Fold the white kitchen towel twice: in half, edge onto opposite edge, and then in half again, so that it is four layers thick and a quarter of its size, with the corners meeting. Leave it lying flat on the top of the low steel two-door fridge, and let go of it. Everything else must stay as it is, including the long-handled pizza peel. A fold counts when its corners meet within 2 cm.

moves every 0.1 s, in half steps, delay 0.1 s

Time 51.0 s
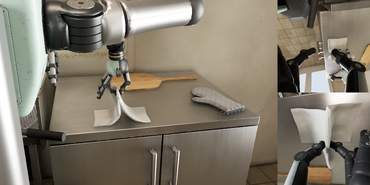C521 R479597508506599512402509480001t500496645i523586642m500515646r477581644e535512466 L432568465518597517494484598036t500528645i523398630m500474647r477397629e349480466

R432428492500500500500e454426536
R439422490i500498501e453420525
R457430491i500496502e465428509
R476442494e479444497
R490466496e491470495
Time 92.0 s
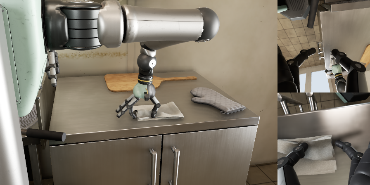C521 R507625505495600500402495483050t500458643i523600631m500525646r477601631e546525449 L432568465518597517494484599036t500528645i523398630m500474647r477397629e349480466

R490504496t500501502m500510503
R490502496499500501500t500498502
R491504498m500500501
R493504496t500509499i500497502m500485496r500497503
Rt500516497i500494505m500475491r500494505
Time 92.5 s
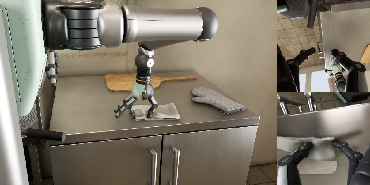C521 R505625505496600500401496484044t500465644i523602629m500527647r477603629e546525450 L432568464518597517494484598036t500528645i523398630m500474647r477397629e349480466

Ri500494505m500479493
Rt500509499i500494505m500491498r500494505
R497502497t500503501i500494505m500501503r500494505
R497500497500500500500t500500502i500493505m500504504r500493505
Rt500499502i500493504m500504503
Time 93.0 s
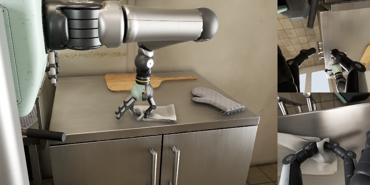C521 R505625505495600499401495484011t500479642i523594637m500507642r477594636e545525450 L432568465518597517494484599036t500528645i523398630m500474647r477397629e349480466

Ri500496502m500503502r500499500
Ri500498501r500500499
Rt500498502i500503498m500502502r500501499
Ri500504498m500502501r500502499
R499500499t500496501i500506496m500506501r500504497
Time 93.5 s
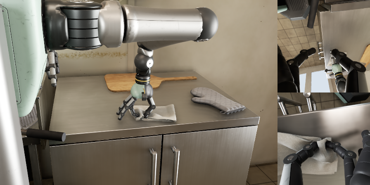C521 R504625505496600499401496483015t500479643i523589639m500511645r477591638e545525450 L432568465518597517494484598036t500528645i523398630m500474647r477397629e349480466

R500498497t500492501i500509493m500514501r500508494
Rt500489501i500510492m500518501r500510492
Rt500490501i500509493m500515501r500508494
Rt500490501r500505496
Rt500492501
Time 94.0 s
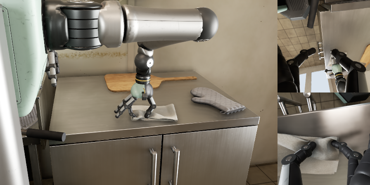C521 R504625505496600499401495483039t500471644i523602630m500528646r477602630e546525450 L432568465518597517494484599036t500528645i523398630m500474647r477397629e349480466

Rt500493501
R499500499t500494501
hold
Rt500496501
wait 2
Rt500498501
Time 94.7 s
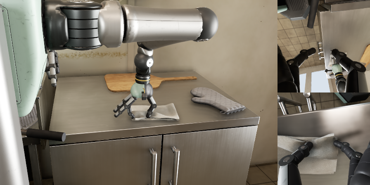C521 R504625505496600499401496483047t500465645i523603629m500531647r477603629e545525450 L432568465518597517494484599036t500528645i523398630m500474647r477397629e349480466

Rt500499501
hold
Rt500500501
R500500497500500503500t500497501m500503500
R497500497500504508500t500493500m500506500
R497498497498508514500t500488500m500509500
R497498500497512519500t500484499m500511500
R497498503498518520500t500481499m500512500
R499498504498524517500t500478498m500512500
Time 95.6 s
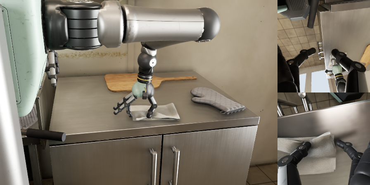C521 R504624505486599499402486490066t500457645i523603629m500541647r477603629e547525446 L432568464518597517494484599036t500528645i523398630m500474647r477397629e349480466

R499500504499528513500t500478498m500511500
R497502506499528510500t500482498
R495504506502528507500t500487498
R495504506502530504500t500492499
R496504504499530504500t500497500
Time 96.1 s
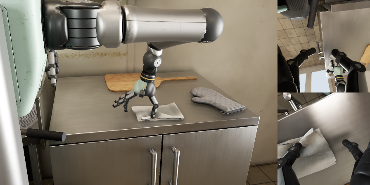C521 R503622508479598504403479515099t500436643i523603629m500553647r477603629e548525443 L432568465518597517494484599036t500528645i523398630m500474647r477397629e349480466

R497504506500530506500t500501501
R496504507502530504500t500504502
R496504507500530503500t500507502
R495504509499530501500t500510502
R496504510499528501500t500511502
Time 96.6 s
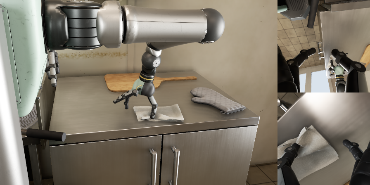C521 R502622511481598509411479541101t500435643i523603629m500553647r477603629e548525444 L432568464518597517494484598036t500528645i523398630m500474647r477397629e349480466

R498504511501528501500t500511502
R502504510501532501500t500511502
R505502510503534503500t500510501
R506502508503536503500t500508501
R509504508501536501500
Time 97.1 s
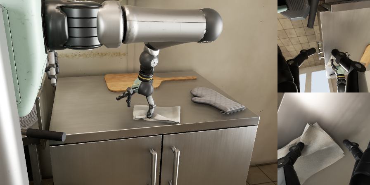C521 R503622515485598514426480564089t500446645i523603629m500553647r477603629e548525445 L432568465518597517494484599036t500528645i523398630m500474647r477397629e349480466

R509504508500534503500
R509502508503534503500
R510502507504536501500t500502500
R510502507501534501500t500501500
R512504505501534501500t500500501
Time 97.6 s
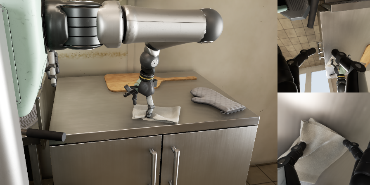C521 R507622517490598518451480585086t500449645i523603629m500553647r477603629e547525445 L432568465518597517494484598036t500528645i523398630m500474647r477397629e349480466

R512502505503536500500t500499500
R511502502503536500500t500499500
R511504502501534501500t500498500
R513504501500534500500t500498500
R513504501499536499500t500497500
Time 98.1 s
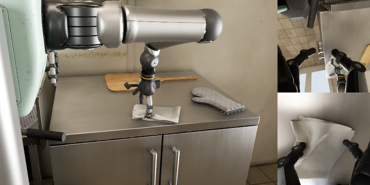C521 R510623519496598519480480596087t500448645i523603629m500553647r477603629e547525446 L432568465518597517494484599036t500528645i523398630m500474647r477397629e349480466

R514504499497536500500
R513504498497534500500t500496500e495494512 Le501502501
R514506497497534500500
R514504497497534500500t500496500
R514506494497534500500t500497500
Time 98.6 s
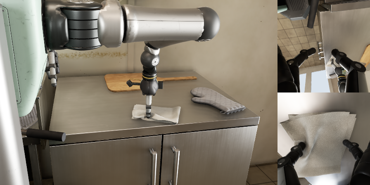C521 R515623519502599515511485598089t500446645i523603629m500553647r477603629e546524449 L432568465518597517494484599036t500528645i523398630m500474647r477397629e349481466

R515506495497534500500
R510506495497526500500
R507506495497518500500
R501504496497510500500t500498500
R500504497
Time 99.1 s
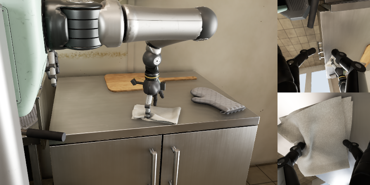C521 R518624519503599510534490593091t500445645i523603629m500553647r477603629e545524451 L432568465518597517494484599036t500528645i523398630m500474647r477397629e349481466

hold
hold
R498502496m500507500r500496504
Rm500506500r500489509
Rm500513497
Rm500513497r500489508
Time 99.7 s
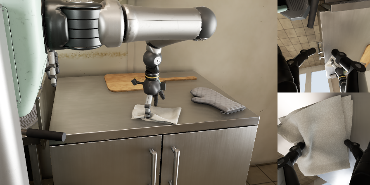C521 R518624519503600509535490593096t500444645i523603629m500558647r477597634e545524451 L432568465518597517494484599036t500528645i523398630m500474647r477397629e349480466

Rm500513496r500488508
Rm500509498r500488507
Rm500507498r500488507
Rm500505499r500487506
Rm500505499r500489505
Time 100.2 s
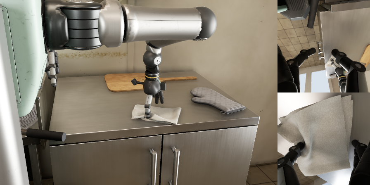C521 R518624519503600509535490593112t500444645i523603629m500574643r477580645e545524451 L432568465518597517494484599036t500528645i523398630m500474647r477397629e349480466

Rm500504499
Rm500504499r500494502
Rm500504499
Rm500504499r500496501
Rm500504499r500496501
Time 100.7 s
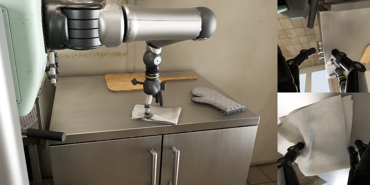C521 R518624518503600509535491593120t500443644i523603629m500581641r477568650e545524451 L432568465518597517494484599036t500528645i523398630m500474647r477397629e349481466

Rt500501501m500504499r500496501
Rm500504499r500496501
Rm500504499r500497500
Rm500504498r500497500
Rm500505498r500497500
Rm500505497r500496500
Rm500505497r500496500
Rr500496500
Rr500495500
R500504497504500498500r500495500
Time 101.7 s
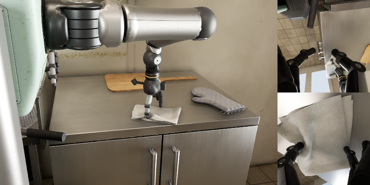C521 R518624518503600509535491593126t500443645i523603629m500594636r477556651e545524451 L432568465518597517494484599036t500528645i523398630m500474647r477397629e349481466

R500502497506500497500r500495500
R498502496507500498500r500495500
Rr500496500
R500502497504500498500r500496499
Rr500496499
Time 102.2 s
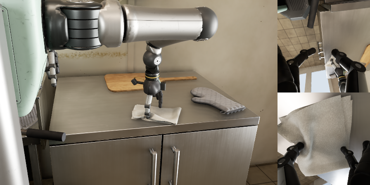C521 R518624518504599511535488593126t500443645i523603629m500594636r477548650e545524450 L432568464518597517494484599036t500528645i523398630m500474647r477397629e349481466

R499504499r500496499
Rr500496499
Rr500496499
Rr500496499
Rr500496499
Rr500496499
Rr500496499
Rr500496499
Rr500497499
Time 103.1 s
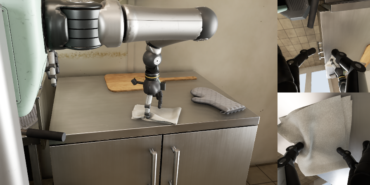C521 R518624518504599511535489593126t500442644i523603629m500594636r477537647e545524450 L432568464518597517494484599036t500528645i523398630m500474647r477397629e349481466

Rr500498499
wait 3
R501508499497500500500
R500512500489500503500
R500512500486500503500
R500510500490500502500
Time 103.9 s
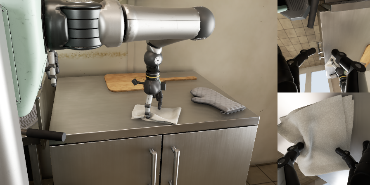C521 R518625519501600503535497594126t500443645i523603629m500594636r477536647e543524455 L432568465518597517494484598036t500528645i523398630m500474647r477397629e349481466

R500508497496500502500
hold
hold
hold
Rr500510501
Rr500513500
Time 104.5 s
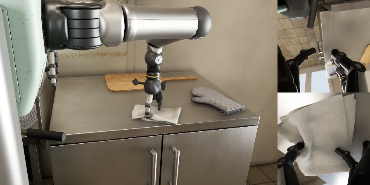C521 R518625519500600501535499594126t500443645i523603629m500594636r477536646e543524456 L432568464518597517494484598036t500528645i523398630m500474647r477397629e349480466

hold
Rr500513500
Rr500511500
Rr500510500
hold
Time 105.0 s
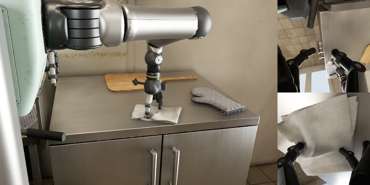C521 R518625519500600501535499594126t500444645i523603629m500594636r477547646e543524456 L432568464518597517494484598036t500528645i523398630m500474647r477397629e349481466

Rr500507500
Rr500507500
hold
Rr500506500
hold
Rr500505500
Rr500505500
hold
R500506497501502499500r500505500
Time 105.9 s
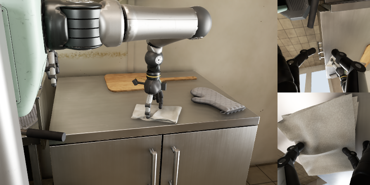C521 R518625519500600501535499594126t500444645i523603629m500594636r477553646e543524456 L432568464518597517494484599036t500528645i523398630m500474647r477397629e349481466

R503506497501508499500r500505500
R505506494501512499500r500505500
R505504494503510500500r500505500
R503504494501506501500r500505500
R501506496r500505500
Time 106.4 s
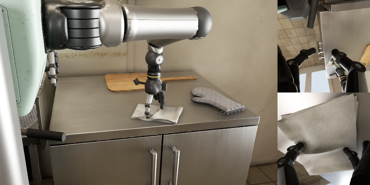C521 R519625518500600501541499591126t500443645i523603629m500594636r477557647e543524455 L432568465518597517494484599036t500528645i523398630m500474647r477397629e349481466

R500506497501502499500
hold
hold
hold
R500506497499500501500
R500508497496498502500
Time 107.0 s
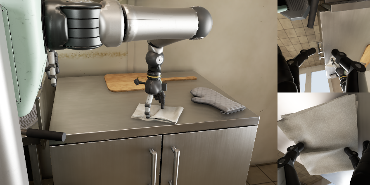C521 R519625518500600501542499591126t500443645i523603629m500594636r477558647e543524456 L432568464518597517494484598036t500528645i523398630m500474647r477397629e349481466

R493508502497492500500
R486508506499484501500
R479508511499476501500
R475508515499470501500e484494529
R472508515499470501500
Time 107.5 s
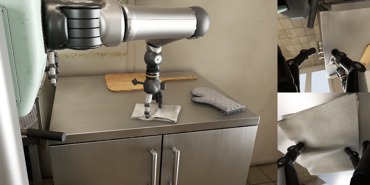C521 R516625521501600500530500595126t500444645i523603629m500594636r477559646e540524460 L432568464518597517494484598036t500528645i523398630m500474647r477397629e349481466

R474508514499472501500
R479508508499476501500
R483506504500482503500
R489504498507490501500
R496500496514498499500
